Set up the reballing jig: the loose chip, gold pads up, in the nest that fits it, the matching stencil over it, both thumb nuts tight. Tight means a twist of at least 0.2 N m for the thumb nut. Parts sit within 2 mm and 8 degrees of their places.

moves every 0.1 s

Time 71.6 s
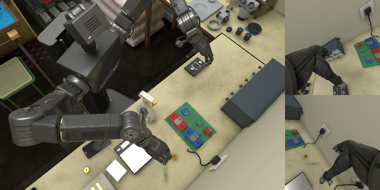C564 R514687288500600500588500452081t513490603i518589604m503589605r489590602l476588586e418639296 L564688387500600500412500548081t513510603i518411604m503410605r489410602l476412586e517642470

R499499501 L499499501
R499498501 L499497501
R499492501e501493500 L499492501e501493499
R499485500e501485500 L499485500e501485499
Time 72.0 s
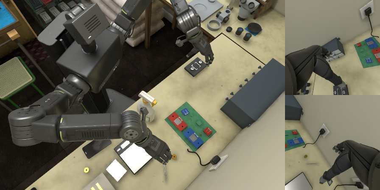C564 R514686288500600500588500452081t513490603i518589604m503589605r489590602l476588586e418639296 L564687388500600500412500548081t513510603i518411604m503410605r489410602l476412586e517641470

R499477500e501478500 L499477500e501477499
R499471500e501475500 L499471501e500474499
R499468501e501474501 L499468501e499473499
R499471501e501474500 L499471501e500474499
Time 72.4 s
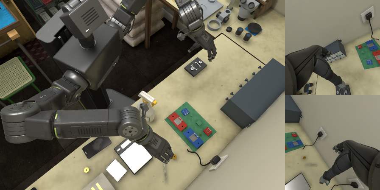C564 R514676288500600500588500452081t513490603i518589604m503589605r489590602l476588586e418631296 L564677388500600500412500548081t513510603i518411604m503410605r489410602l476412586e517633470

R499472501e501474500 L499473500e501474499
R499474501e501474500 L499474500e501474499
R499474501e501474500 L499474501e501474499
R499474501e501474500 L499473501e500474499
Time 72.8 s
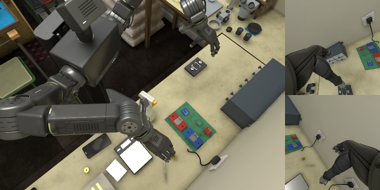C564 R514667288500600500588500452081t513490603i518589604m503589605r489590602l476588586e418622297 L564668387500600500412500548081t513510603i518411604m503410605r489410602l476412586e517624470

R499474501e501475500 L499474501e501475499
R499475501e501475500 L499475501e501475499
R499475500e501475500 L499475501e501475499
R499475500e501475499 L499476501e501475499
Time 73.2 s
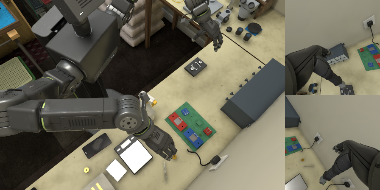C564 R514659288500600500588500452081t513490603i518589604m503589605r489590602l476588586e418613297 L564660388500600500412500548081t513510603i518411604m503410605r489410602l476412586e517615470

R499479500e501475499 L499479500e502475499
R498485501e501481499 L498486500e502481499
hold
L499497501
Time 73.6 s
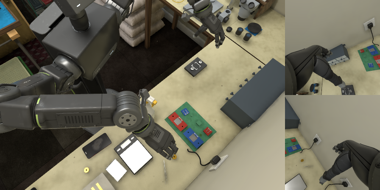C564 R514654288500600500588500452081t513490603i518589604m503589605r489590602l476588586e418606296 L564655387500600500412500548081t513510603i518411604m503410605r489410602l476412586e517608470

hold
hold
hold
R499499501
B500501494
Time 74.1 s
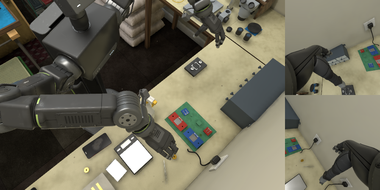C564 R514654288500600500588500452081t513490603i518589604m503589605r489590602l476588586e418606296 L564654387500600500412500548081t513510603i518411604m503410605r489410602l476412586e517608470

B500504483
B500507469
B500509457
B501511446
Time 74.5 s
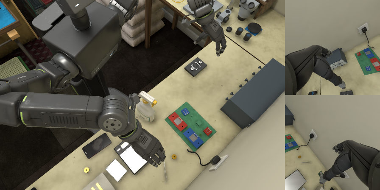C564 R503654283500600500582500443081t513490603i518589604m503589605r489590602l476588586e410606300 L564654376500600500418500557081t513510603i518411604m503410605r489410602l476412586e524608465

B501513437
B501515431
B501516427
B501516425
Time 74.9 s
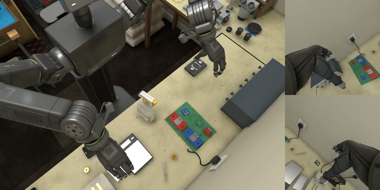C564 R480654275500600500568500427081t513490603i518589604m503589605r489590602l476588586e393606311 L559654354500600500432500573081t513510603i518411604m503410605r489410602l476412586e538608450

B501515425
B501515428
B501514435
B501512443
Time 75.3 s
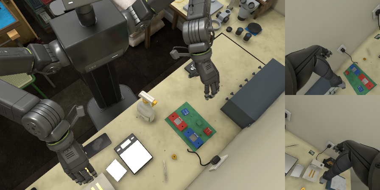C564 R456654273500600500552500414081t513490603i518589604m503589605r489590602l476588586e378606327 L549654334500600500448500585081t513510603i518411604m503410605r489410602l476412586e549608431

B500510453
B500507465
B500504478
B500502490
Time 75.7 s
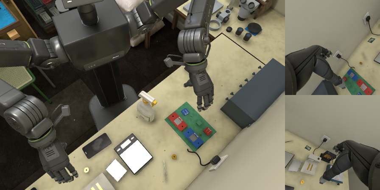C564 R446654273500600500544500410081t513490603i518589604m503589605r489590602l476588586e372606336 L544654326500600500456500590081t513510603i518411604m503410605r489410602l476412586e553608420

hold
hold
hold
Lm500501500
Li498500500m500513500r500507501l500501501
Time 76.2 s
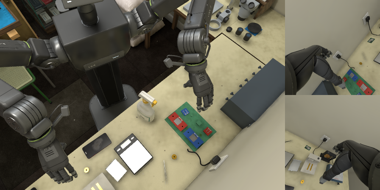C564 R446654273500600500544500410081t513490603i518589604m503589605r489590602l476588586e372606336 L544654325500600500456500590081t513510603i518411604m503411605r489410602l476412586e553608420

Li497500500m500540488r500532497l501517506
Li496500500m501547471r501553476l505544499
Li497500500m502537460r502548460l506553476
Li498500500m502517468r502526458l504537460
